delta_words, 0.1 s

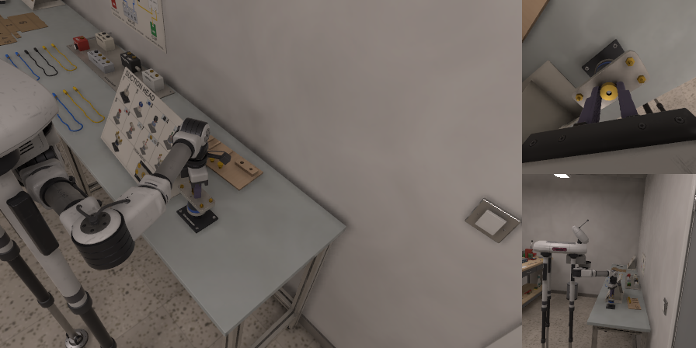R -118 808 711, -1 100 -1, 34 0 -94, 26. Base. Camera 935, 7 71 70, 100 -10 0

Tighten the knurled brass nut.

R right 1 tipnear 1 cw 30 close 26 B500500500
